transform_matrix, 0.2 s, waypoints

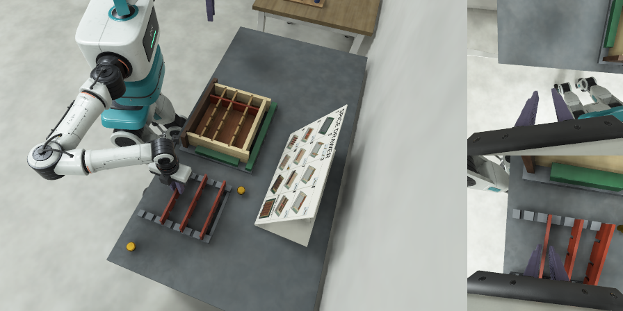R 265 -488 50, 0 0 -100, 95 -31 0, 20. L 331 301 196, 0 0 -100, -9 -100 0, 34. Base. Camera 483 -911 1021, -2 50 -86, 100 4 0
right matrix: 0.312 0.950 -0.004 0.265 0.950 -0.312 0.002 -0.488 0.001 -0.005 -1.000 0.050; gripper: 0.020
left matrix: 0.996 -0.088 0.001 0.331 -0.088 -0.996 -0.004 0.301 0.001 0.003 -1.000 0.196; gripper: 0.034
base: 0.000 0.000 0.000

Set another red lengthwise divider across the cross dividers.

right matrix: 0.312 0.950 -0.003 0.265 0.950 -0.312 0.002 -0.488 0.001 -0.004 -1.000 0.045
